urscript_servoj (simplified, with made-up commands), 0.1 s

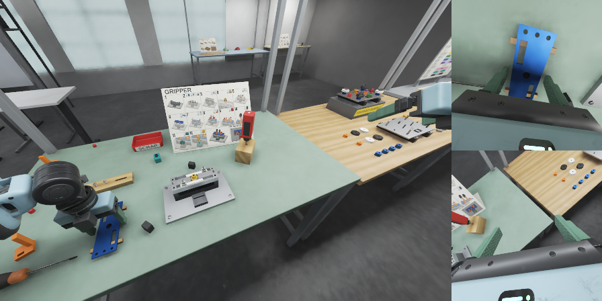R joints 133 79 -81 119 -107 81 -133, 517 -423 315, 71 -10 -70, -15 -99 0, 110. L joints 96 75 -82 123 80 -83 70, 394 357 22, 0 0 -100, 37 -93 0, 74. Torso joints 422. Base. Head 0 40. Camera 191 0 489, 76 0 -64, 0 -100 0
right: servoj([2.3295, 1.3821, -1.4128, 2.0715, -1.8747, 1.4150, -2.3138])
right: rq_move(0)
left: servoj([1.6673, 1.3078, -1.4348, 2.1499, 1.3916, -1.4549, 1.2297])
left: rq_move(84)
set_torso([0.422])
set_base([0.000, 0.000, 0.0000])
set_head([-0.0007, 0.7008])

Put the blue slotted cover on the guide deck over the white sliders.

left: servoj([1.6690, 1.3082, -1.4334, 2.1507, 1.3936, -1.4574, 1.2298])
left: rq_move(177)
set_head([0.0012, 0.7017])
